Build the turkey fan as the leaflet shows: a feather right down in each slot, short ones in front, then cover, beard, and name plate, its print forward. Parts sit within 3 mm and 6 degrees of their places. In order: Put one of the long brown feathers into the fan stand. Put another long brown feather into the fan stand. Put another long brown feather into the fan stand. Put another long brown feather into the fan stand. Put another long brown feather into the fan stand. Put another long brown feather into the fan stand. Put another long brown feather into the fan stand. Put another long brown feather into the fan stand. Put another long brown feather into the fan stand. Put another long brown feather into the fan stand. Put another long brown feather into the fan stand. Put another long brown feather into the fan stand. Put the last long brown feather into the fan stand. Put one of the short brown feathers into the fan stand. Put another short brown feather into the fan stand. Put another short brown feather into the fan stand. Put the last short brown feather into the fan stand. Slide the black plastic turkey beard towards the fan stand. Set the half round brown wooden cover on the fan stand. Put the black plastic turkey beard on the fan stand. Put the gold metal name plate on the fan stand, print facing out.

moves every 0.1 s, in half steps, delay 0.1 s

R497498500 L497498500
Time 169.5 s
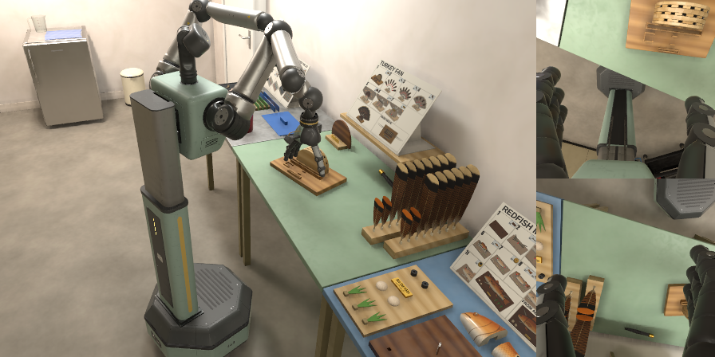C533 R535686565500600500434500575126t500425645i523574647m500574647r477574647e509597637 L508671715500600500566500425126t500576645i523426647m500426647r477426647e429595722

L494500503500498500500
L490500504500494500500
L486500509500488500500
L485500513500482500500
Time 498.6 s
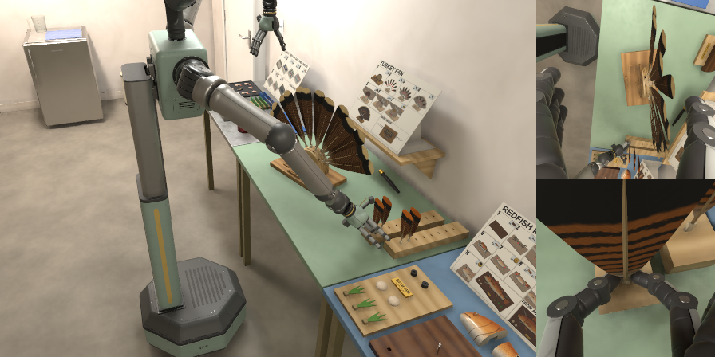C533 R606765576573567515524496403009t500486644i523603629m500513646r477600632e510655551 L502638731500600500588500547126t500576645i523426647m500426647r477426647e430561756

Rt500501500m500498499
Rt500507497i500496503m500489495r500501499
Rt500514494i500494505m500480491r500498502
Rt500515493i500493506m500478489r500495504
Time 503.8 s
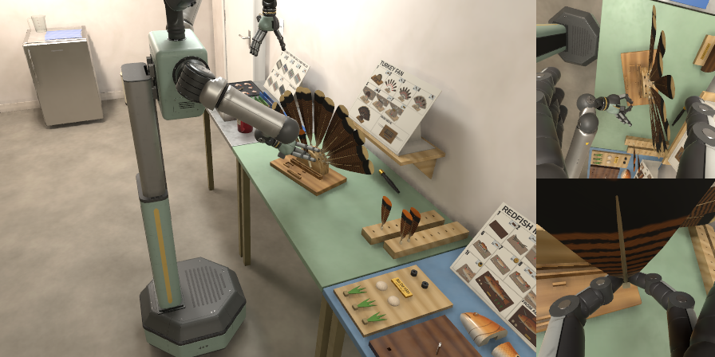C533 R546741672586551506537448423004t500488644i523599632m500510646r477599632e516670595 L502638731500600499588500547126t500576645i523426647m500426647r477426647e429561756

R475502551493498493500i500496503m500496499r500496503
R477500550493496493500i500495504r500494504
R474502550491496494500t500503499r500496503
R475500548491498494500t500502499i500497502r500497502e473516563
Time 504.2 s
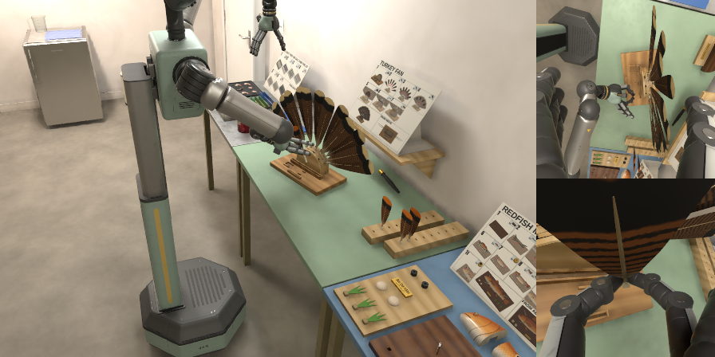C533 R541741685588547505536441428002t500489645i523596635m500509646r477594636e511677609 L502638731500600499588500547126t500576645i523426647m500426647r477426647e429561756

R475500548491498494500m500498500r500499501
R477500550493496493500t500501500m500499500r500501499
R477502550493496493500i500501499r500503498
R475500548491498494500i500503498r500504497
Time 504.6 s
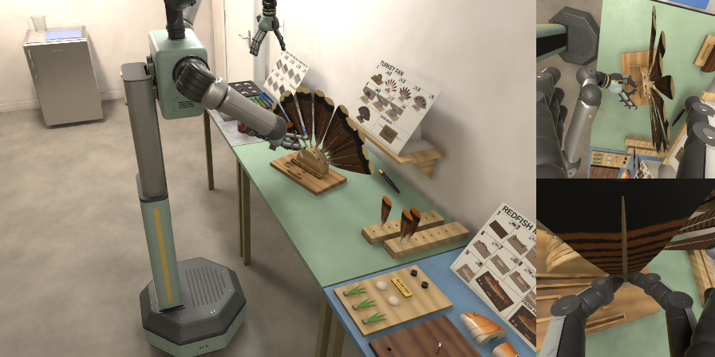C533 R536742696590543504534435432003t500489644i523593636m500509647r477593636e505679623 L502638731500600499588500547126t500576645i523426647m500426647r477426647e430561756

R474500547491498494500i500504497e461504568
R479500547493498493500t500501500m500499500r500503498
R487500545494498494500i500503498r500503498
R498500540494498497500
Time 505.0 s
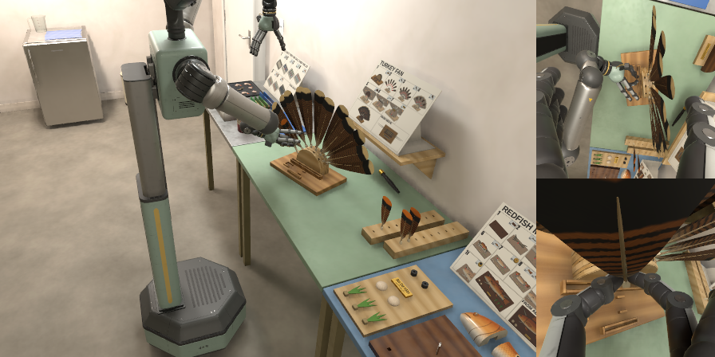C533 R532742707592539502532429437003t500489645i523597634m500510647r477598633e497679636 L502638731500600499588500547126t500576645i523426647m500426647r477426647e430561756

R509498531t500500499m500499499r500501499
R516498521i500502498r500501499
R519498515
R516498512
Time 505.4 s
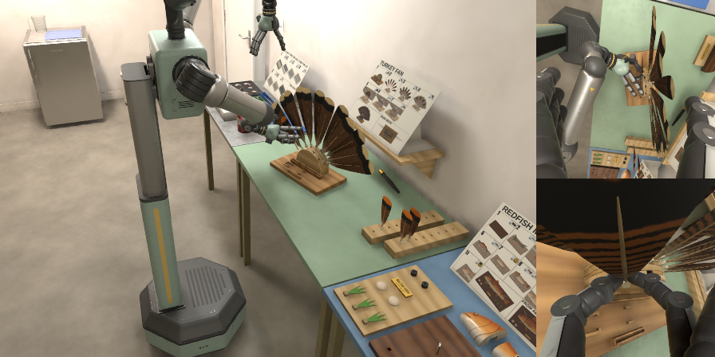C533 R533743713592538502531427439003t500488645i523599632m500509646r477599632e495676642 L502638731500600499588500547126t500576645i523426647m500426647r477426647e430561756

R511498508
R504496504
hold
R500498497
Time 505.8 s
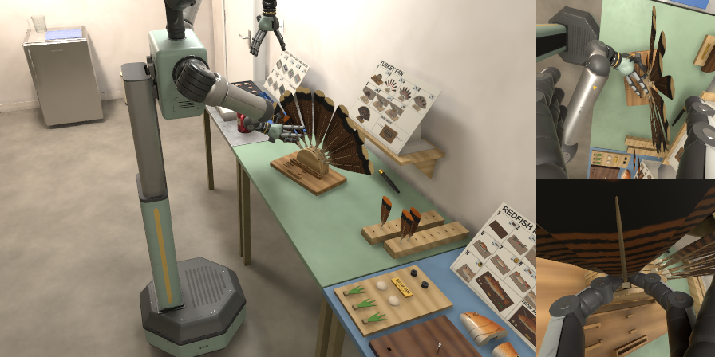C533 R536742716592539502532428439003t500488644i523598633m500509646r477600632e494673645 L502638731500600499588500547126t500576645i523426647m500426647r477426647e430561756

hold
hold
hold
hold
R498500493
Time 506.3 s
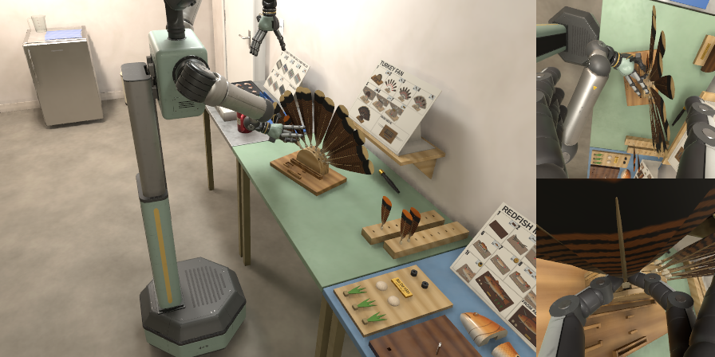C533 R537743716592539502532428439003t500488644i523598633m500509646r477600632e495673645 L502638731500600499588500547126t500576645i523426647m500426647r477426647e430561756

hold
hold
hold
R499496496500498500500
R500496494497496503500
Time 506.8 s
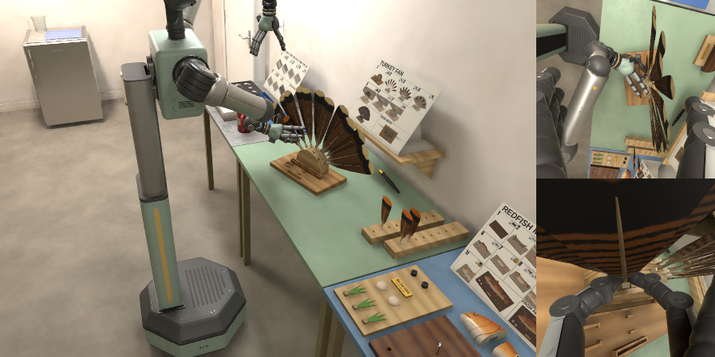C533 R537743715592539502532428439003t500488644i523598633m500509646r477600632e495673645 L502638731500600499588500547126t500576645i523426647m500426647r477426647e430561756

R501498493497496503500
R501502493499498501500
R503504491
R503504491
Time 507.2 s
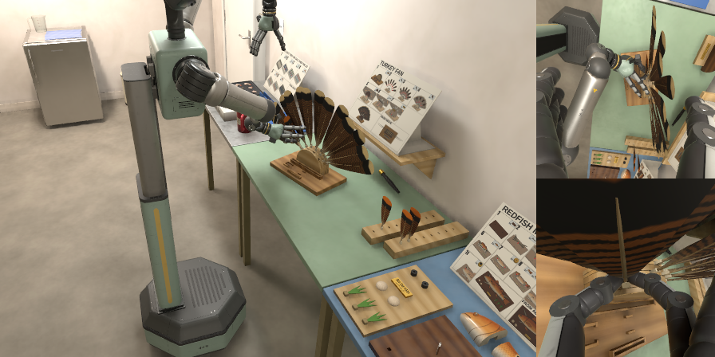C533 R537743715592540504534427441003t500488644i523598633m500509646r477600632e496673644 L502638731500600499588500547126t500576645i523426647m500426647r477426647e430561756

R503504491
R503504491
R503504491
R503504491
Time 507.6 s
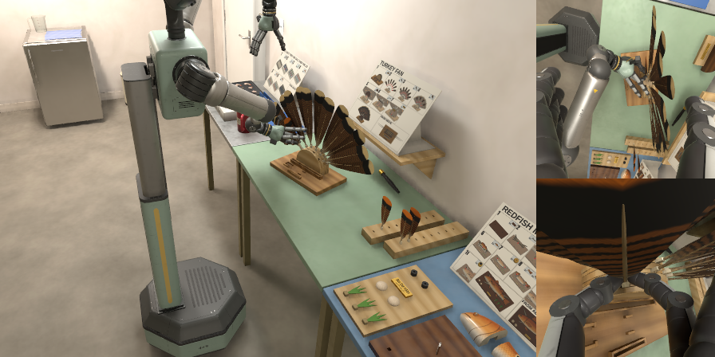C533 R538745713592540504534427441003t500488644i523598633m500509646r477600632e497673643 L502638731500600499588500547126t500576645i523426647m500426647r477426647e430561756

R504504493
R504504493
R501504493
R501504493
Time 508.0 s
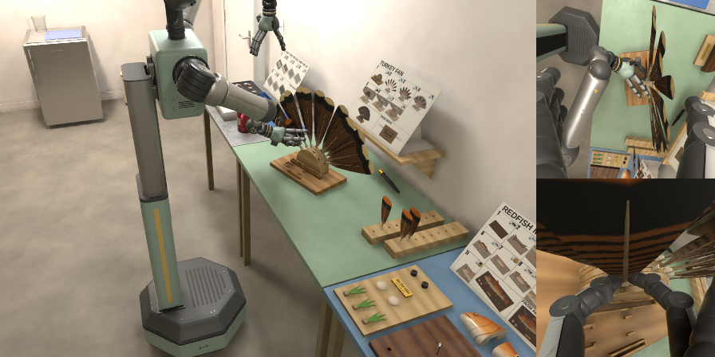C533 R539746712592540504534427441003t500488644i523598633m500509646r477600632e497673643 L502638731500600499588500547126t500576645i523426647m500426647r477426647e430561756

R501504493
R503504491
R503504491
R503504491
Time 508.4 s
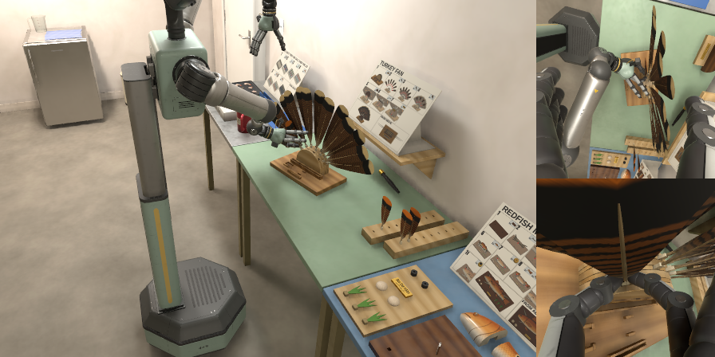C533 R540747711592540504534427441003t500488644i523598633m500509646r477600632e497673643 L502638731500600499588500547126t500576645i523426647m500426647r477426647e430561756

R503504491
R503504491
R501504493
hold
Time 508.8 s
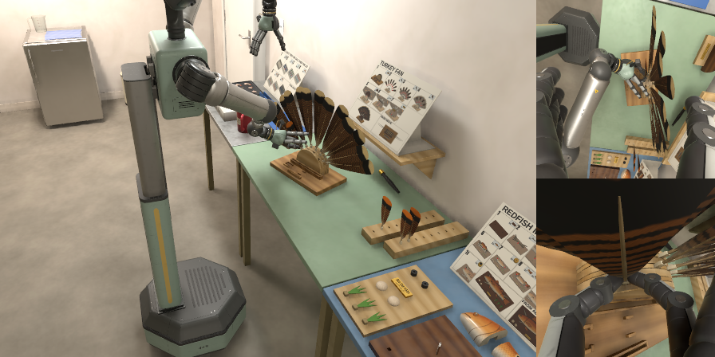C533 R540749710592540504534427441003t500488644i523598633m500509646r477600632e497673642 L501638731500600499588500547126t500576645i523426647m500426647r477426647e430561756

R500496497
R500496497
hold
hold
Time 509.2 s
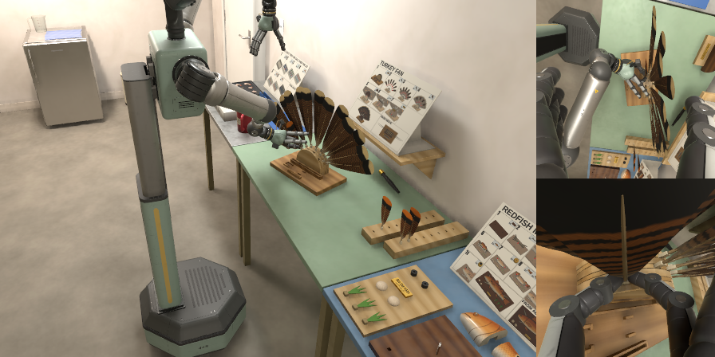C533 R540748711592540504534427441004t500488644i523598633m500510646r477600632e497673642 L502638731500600499588500547126t500576645i523426647m500426647r477426647e430561756

Rt500501500
hold
Ri500502499
Rt500501500i500501500m500499500
Rt500499500m500501500
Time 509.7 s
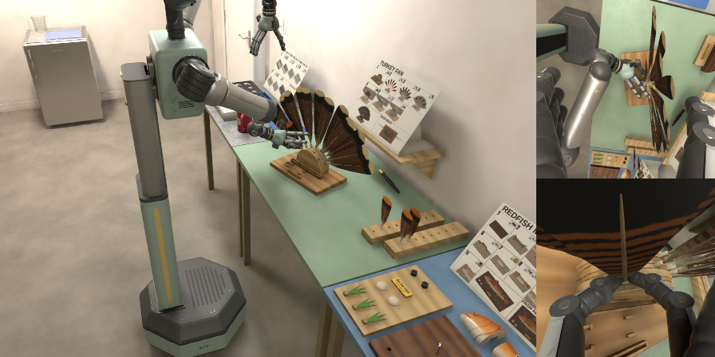C533 R540748711592540504534427441004t500488644i523599632m500510646r477600632e497673642 L502638731500600499588500547126t500576645i523426647m500426647r477426647e430561756

hold
Rt500498500m500502500
Rt500498500m500502500
Rt500495500m500505500
Rt500492500i500502498m500506500r500501499
Ri500504497r500502498
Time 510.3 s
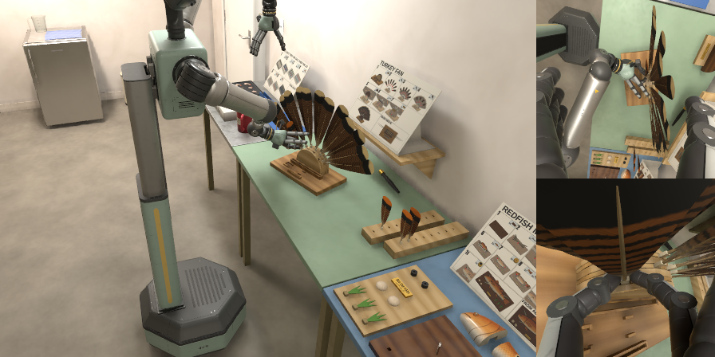C533 R541748710592540504534427441011t500484644i523598634m500513646r477600632e497673642 L502638731500600499588500547126t500576645i523426647m500426647r477426647e430561756

Rt500497500i500504496m500504500r500502498
Rr500502498
Ri500503497
hold
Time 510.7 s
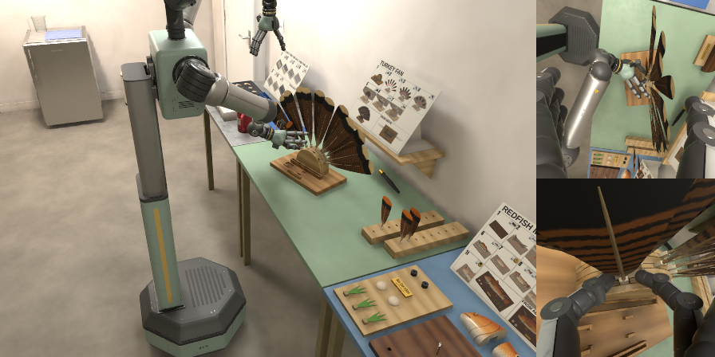C533 R541748710592540504534427441020t500480644i523602630m500518646r477602629e497673642 L502638731500600499588500547126t500576645i523426647m500426647r477426647e430561756

hold
R491496494
R484492493
R476490490
R470490488
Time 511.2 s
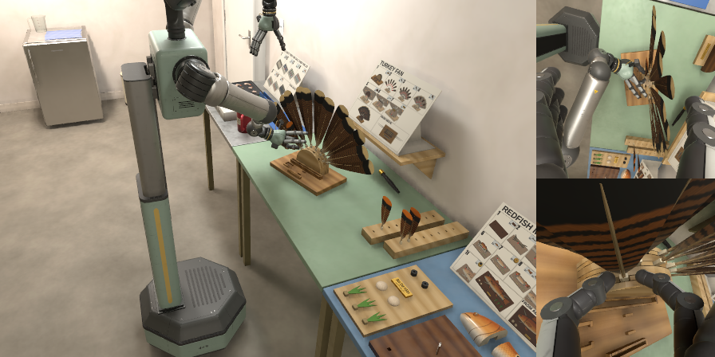C533 R539748710592540504534427441020t500480644i523602629m500518646r477602629e498673641 L502638731500600499588500547126t500576645i523426647m500426647r477426647e430561756

R473490474501500501500
R480488461506502503500
R499492446509502506500
R517496433510502507500
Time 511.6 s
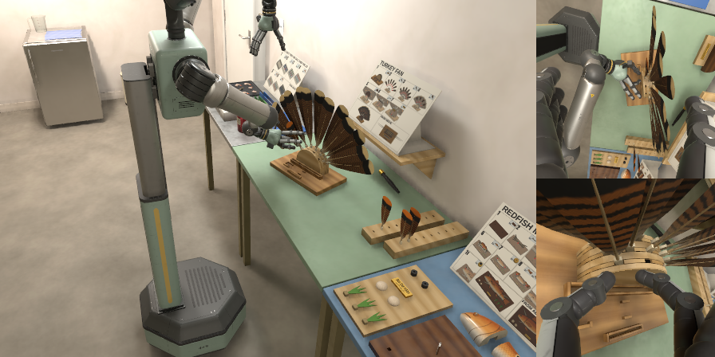C533 R533746704591542505536430438020t500480644i523602629m500518646r477602629e501678631 L501638731500600499588500547126t500576645i523426647m500426647r477426647e430561756

R529496425511504508500
R531498419511504508500
R529498419513504510500
R528498416513504510500
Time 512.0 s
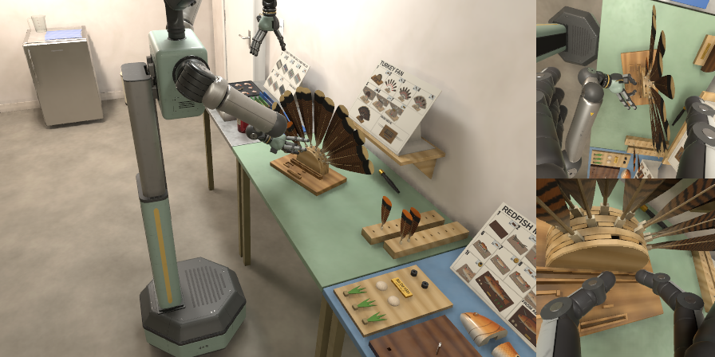C533 R539746690588547506538437433020t500480644i523602629m500518646r477602629e508676619 L502638731500600499588501547126t500576645i523426647m500426647r477426647e430561756

R530496415513504510500
R531496416513504510500
R531498416513504510500e544424443
R531498416513504510500
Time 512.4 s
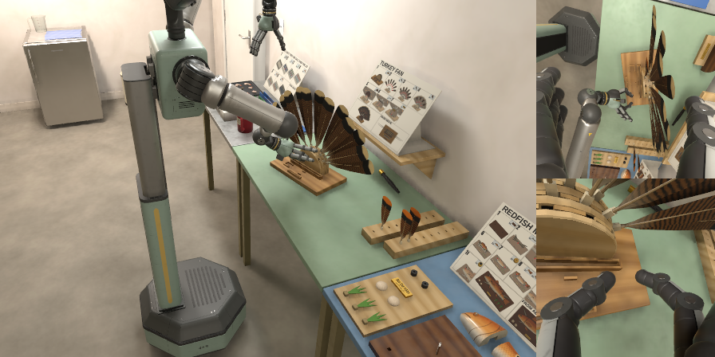C533 R546745670584553510541448425020t500480644i523602629m500518646r477602629e519663600 L502638731500600499588500547126t500576645i523426647m500426647r477426647e430561756

R531498416513504510500
R530498420514502511500
R529498419513502510500e524396487
R530498418511504511500e512416470
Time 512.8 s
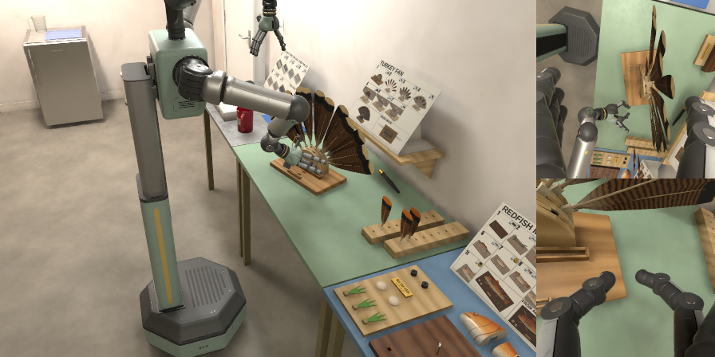C533 R553745653581557514543459419020t500480644i523602629m500518646r477602629e526641594 L502638731500600499588500547126t500576645i523426647m500426647r477426647e430561756

R529502419511504511500e500456419
R529500427511504508500e487494379
R530500429509504506500e477514383
R533502434510504504500e475512408
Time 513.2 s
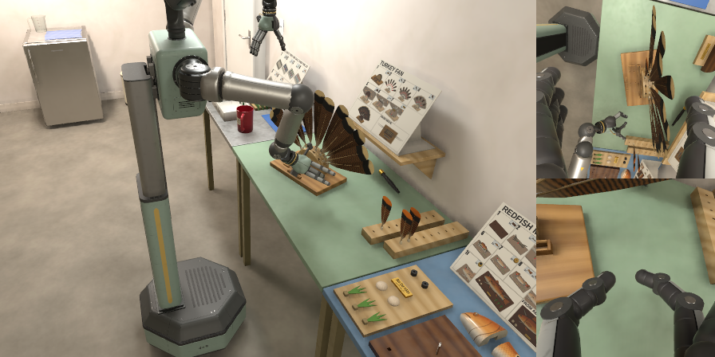C533 R560746636577562515542469415020t500480644i523602629m500518646r477602629e524636573 L502638731500600499588500547126t500576645i523426647m500426647r477426647e429561756

R534504442509504503500e478506434
R533506449507504504500e479508444
R530508454507504504500
R532506453507506501500
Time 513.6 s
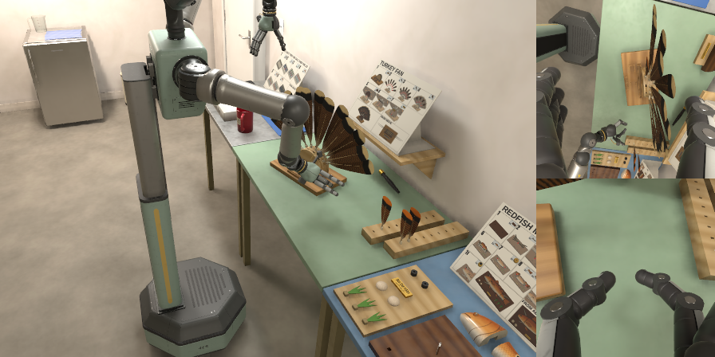C533 R567748624576563517540475412020t500480644i523602629m500518646r477602629e520637560 L502638731500600499588500547126t500576645i523426647m500426647r477426647e430561756

R532504453506506500500e481508465
R532506453506506503500e475516457
R530508451506506503500e475518459
R529508453506506503500e477518464
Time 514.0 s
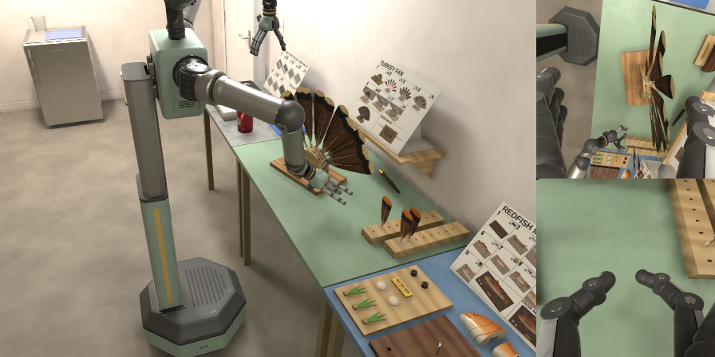C533 R575749614575564516537480409020t500480644i523602629m500518646r477602629e515640552 L502638731500600499588500547126t500576645i523426647m500426647r477426647e430561756

R529506456506506503500
R532508456506504503500
R533506457504504501500e487510485
R532506456504506501500e483516480
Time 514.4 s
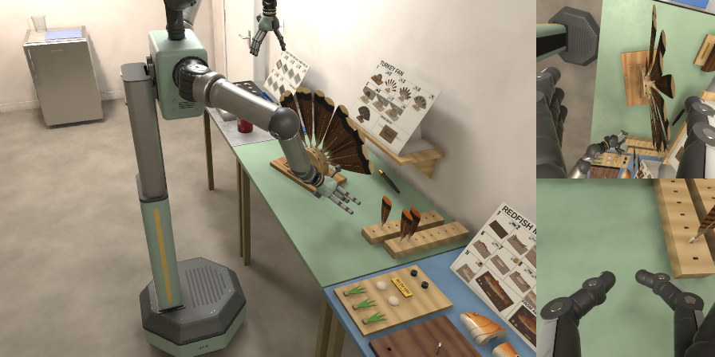C533 R581751605575565516534484407020t500480644i523602629m500518646r477602629e512641548 L502638731500600500588500547126t500576645i523426647m500426647r477426647e430561756

R530506454506506503500
R530506454506506503500
R532506456506506503500
R530506457506506503500
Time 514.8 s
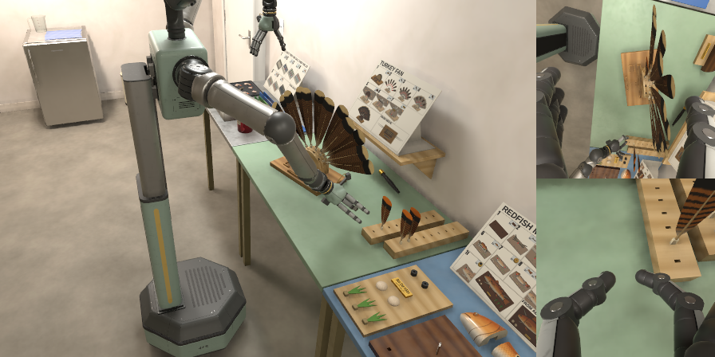C533 R590753594574566515530489405020t500480644i523602629m500518646r477602629e509643544 L502638731500600500588500547126t500576645i523426647m500426647r477426647e430561756

R529506456504504501500
R529506456504504501500
R529506459506506503500
R529508461506506503500
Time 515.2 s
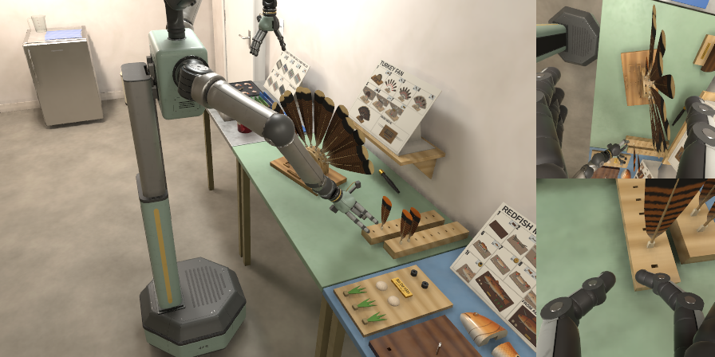C533 R597755584573566515526493404020t500480644i523602629m500518646r477602629e509645544 L502638731500600500588500547126t500576645i523426647m500426647r477426647e430561756

R531510471504504501500
R532512481
R531514491500502500500
R530514498500502500500
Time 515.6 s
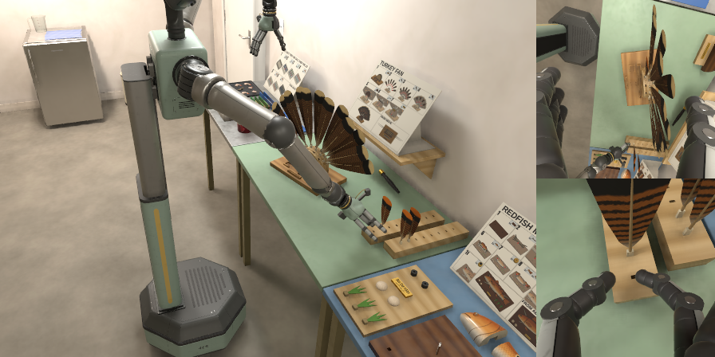C533 R604759578573567515524496403020t500480644i523602629m500518646r477602629e510649548 L502638731500600500588500547126t500576645i523426647m500426647r477426647e430561756

R525514502
R523512505
R517510505
R511506503
